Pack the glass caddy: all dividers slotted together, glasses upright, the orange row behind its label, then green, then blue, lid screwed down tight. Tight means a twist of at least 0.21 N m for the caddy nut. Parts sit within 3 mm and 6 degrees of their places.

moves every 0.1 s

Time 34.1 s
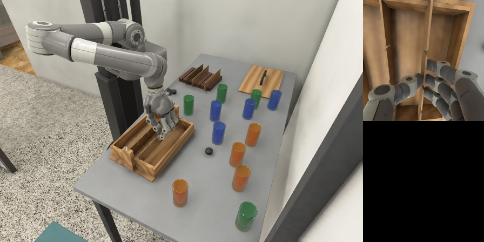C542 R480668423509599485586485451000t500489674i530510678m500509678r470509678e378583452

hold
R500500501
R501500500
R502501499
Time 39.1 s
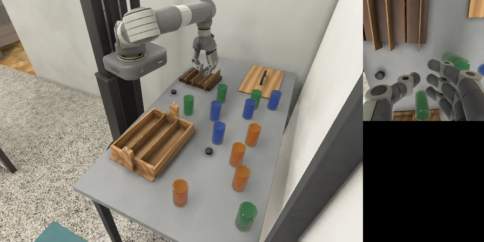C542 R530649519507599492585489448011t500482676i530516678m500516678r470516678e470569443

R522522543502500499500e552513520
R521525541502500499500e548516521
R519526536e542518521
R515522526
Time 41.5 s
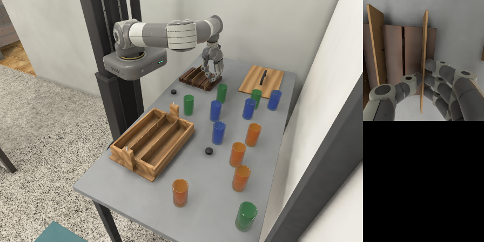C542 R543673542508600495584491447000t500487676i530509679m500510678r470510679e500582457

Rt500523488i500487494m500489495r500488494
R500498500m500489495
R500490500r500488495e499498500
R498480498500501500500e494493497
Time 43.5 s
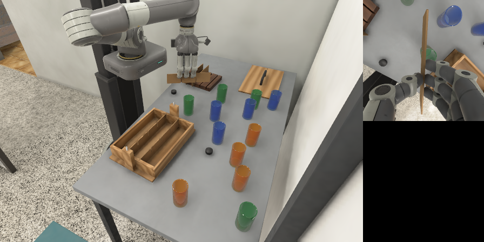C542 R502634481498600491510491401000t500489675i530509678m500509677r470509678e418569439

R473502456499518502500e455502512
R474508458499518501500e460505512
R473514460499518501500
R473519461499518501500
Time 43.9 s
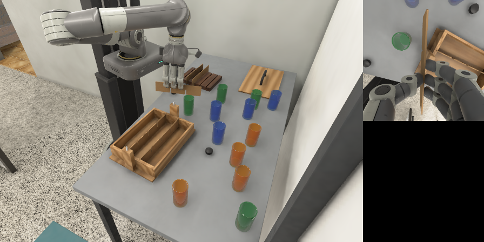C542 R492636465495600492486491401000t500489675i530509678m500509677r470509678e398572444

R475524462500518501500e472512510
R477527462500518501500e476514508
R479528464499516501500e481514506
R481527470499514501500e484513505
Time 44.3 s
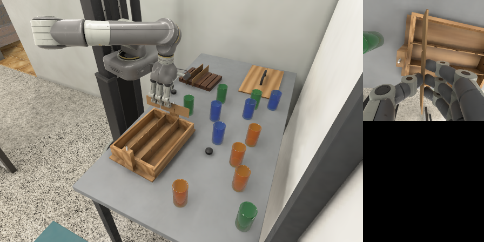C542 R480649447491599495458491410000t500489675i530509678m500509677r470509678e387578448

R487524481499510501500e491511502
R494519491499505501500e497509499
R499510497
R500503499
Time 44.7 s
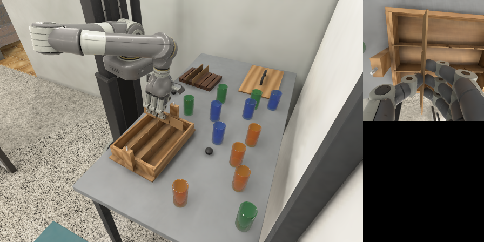C542 R476656441490599495449491414000t500489675i530509678m500509677r470509678e385582448

hold
hold
R501504499498500500500
R501508499497501500500
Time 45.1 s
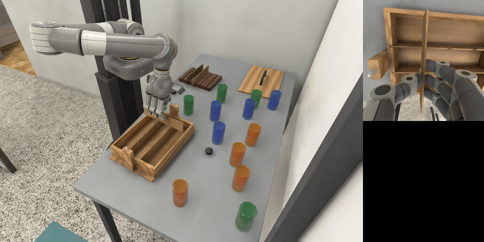C542 R476658441489599493449489415000t500489675i530509678m500509677r470509678e385582448

R501509500
R500508500
R502505499
R503503498
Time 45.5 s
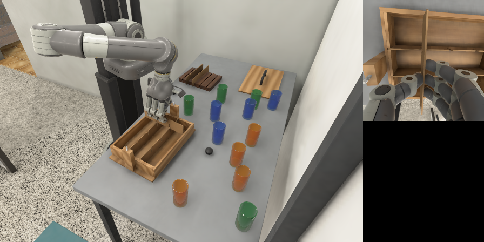C542 R477661440489599492448488415000t500489675i530509678m500509677r470509678e385583447

R502504498499500499500
R500506499498500497500
R499509500498499496500
R499511500498500497500
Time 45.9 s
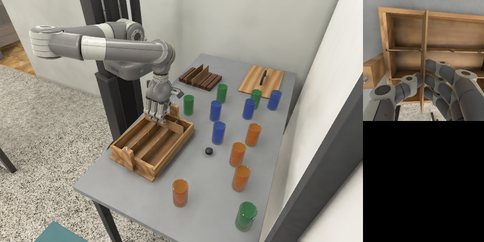C542 R476664441493599490448488415000t500489675i530509678m500509677r470509678e383585448

R499511501
R500511501i500487494m500490496r500487494
R500511500e498510498
R500512499
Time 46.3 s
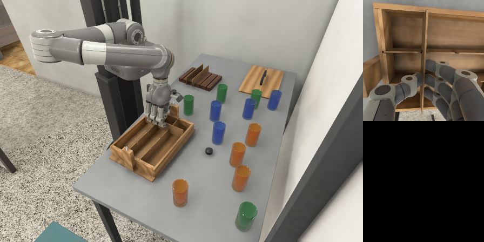C542 R476668441494599490448488416000t500489675i530509678m500509677r470509678e382589448

R501512499
R502513500
R501510500
R500507500
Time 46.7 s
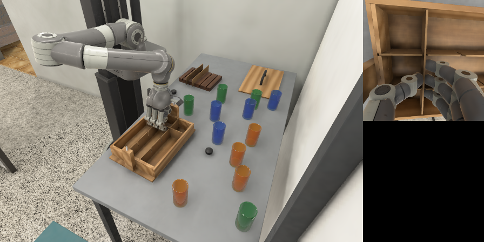C542 R476673441494599490448488416000t500489675i530509678m500509677r470509678e383591447

hold
R500503500
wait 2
R500502500t500511495i500493497m500495498r500493497
Rt500499500i500499500m500499500r500499500
Rt500498500i500501500m500501500r500501500
Rt500498500i500503500m500503500r500503500
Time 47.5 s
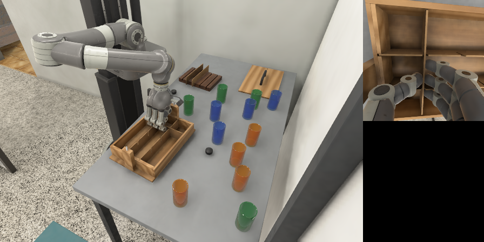C542 R476673441494599489448488416000t500487675i530510678m500510678r470510678e383591447

Rt500497500i500504500m500504500r500504500
Rt500497500i500504500m500504500r500504500
hold
Rt500498500i500503500m500502500r500502500
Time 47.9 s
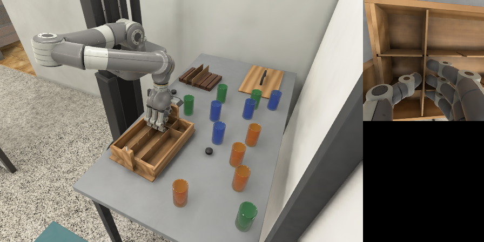C542 R476674441494599490448488416007t500484675i530514678m500514677r470514678e383592447

R500497500t500498500r500502500
R500487502500499500500i500502500m500502500
R501475505500497500500
R504463510500492500500e499483504
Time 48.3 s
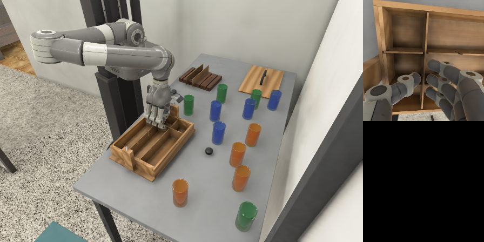C542 R476670441494599489449488415010t500482675i530516678m500516677r470516678e382588448

R506456515500487500500
R509455520501485500500
R512457525501484500500
R515464533501483500500e515483497
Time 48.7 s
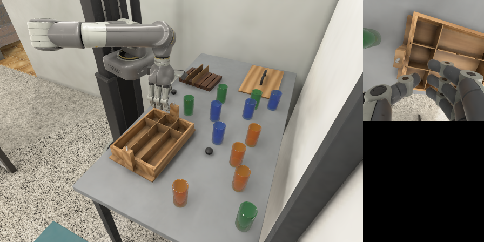C542 R480649450497599488469488406011t500482675i530516678m500517678r470516678e384578450

R519472540501483500500e522489491
R521478544501484500500e530491487
R523482547501484501500e536491483
R521485548501484501500e542492483
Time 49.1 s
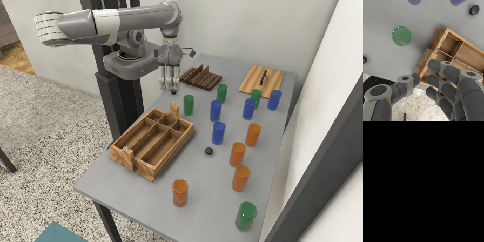C542 R489638469499599488493488401011t500482675i530516678m500517678r470516678e396573445

R520487548502485500500e541493485
R519487548502485500500e546492487
R520487549501484500500e552490489
R521491551501483500500e558491492
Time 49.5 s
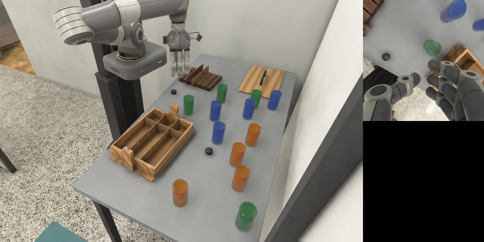C542 R497633487501599488514488402011t500482675i530516678m500517678r470516678e417568440

R520497553502483500500e562493495
R521506551502483500500e565496499
R522515549502482500500e567499503
R521520547502482500500e565502507
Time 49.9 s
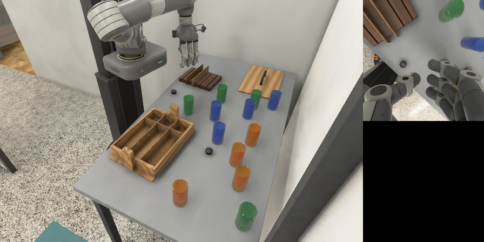C542 R507634512504599489542489410011t500482675i530516678m500517678r470516678e446564440

R519523545501483500500e563503511
R520526543501483500500e561505515
R523529542502483500500e559507518
R522531540502483500500e555510520
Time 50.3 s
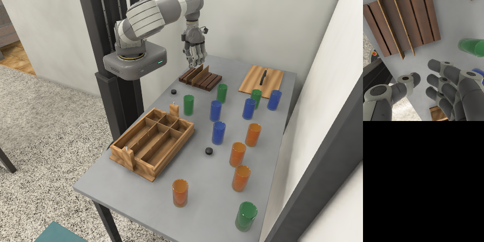C542 R516645531505599491564490424011t500482675i530516678m500517678r470516678e474565447

R519533538501484499500e551512522
R516532537501484499500e547515523
R514530534501485499500e541515523
R512524527501488499500e530511519
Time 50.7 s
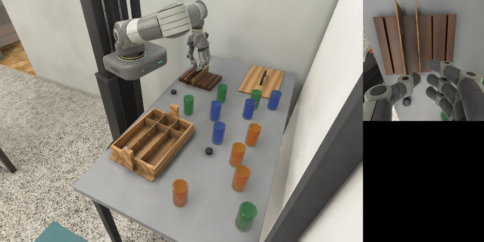C542 R523657545507599493579490439011t500482675i530516678m500517678r470516678e495570458

R509517518501492499500
R505509509501496499500
hold
R500500500501500500500
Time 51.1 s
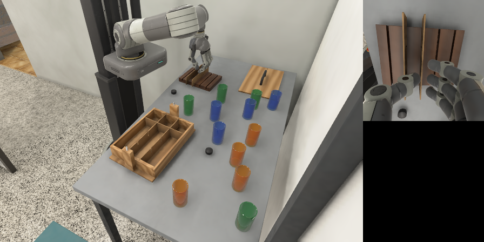C542 R526664552508599494584490447011t500482675i530516678m500517678r470516678e500572462

hold
R500501500
R500507501
R500513500
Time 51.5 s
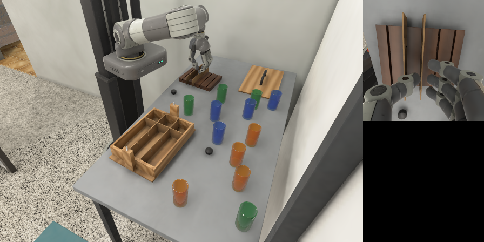C542 R526665552508600494584490447011t500482675i530516678m500517678r470516678e501573462

R500515500
R500514500
R500512501
R500510501t500503500i500496500m500497500r500496500
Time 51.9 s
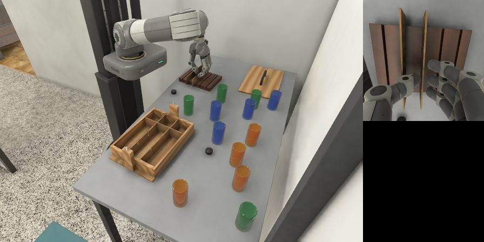C542 R526671552508600495584491447011t500482675i530516678m500517678r470516678e503576463

R501507500i500495500
Rt500504501i500495500m500496501r500495500
R500501500t500504501i500495500m500496501r500495500
R500501500t500504500i500495500m500496500r500495500
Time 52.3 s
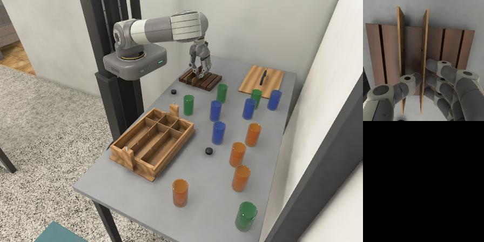C542 R526673552508600494584490447004t500486676i530511678m500513678r470511678e503576463

Rt500505500i500495500m500494500r500495500
Rt500505498i500498499m500497499r500498499
Rt500514494i500494497m500494497r500494497
Rt500522488i500489494m500490494r500490494
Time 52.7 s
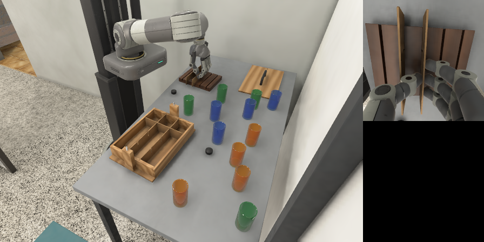C542 R526673552508600495584490447000t500487676i530510679m500510678r470510678e503576463

R499499500t500523487i500488494m500489494r500488494
R499490500t500523488i500487494m500488495r500487495
R498481499r500487495e493492495
R494475489500504500500e484491488
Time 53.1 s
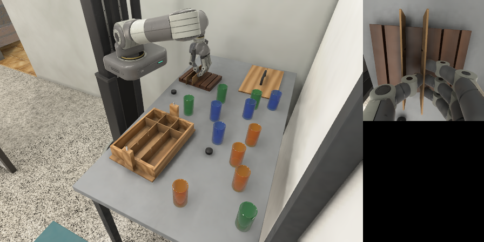C542 R526669552508600495584490447000t500489675i530509678m500509677r470509678e502575462

R490472478500510500500
R486469468500513500500
R483467463500514500500e450487470
R484466461500514500500e446490471
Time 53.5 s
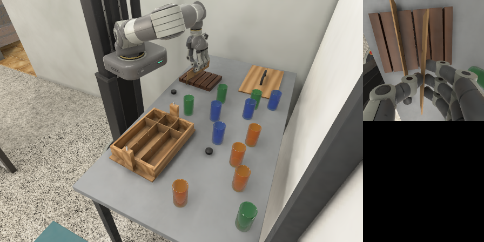C542 R520655540508600494574490433000t500489675i530509678m500509677r470509678e485569451

R485467462500514500500e447491476
R484469463500515500500e446492480
R482471463500515500500e445494484
R481471461500515501500e441495487
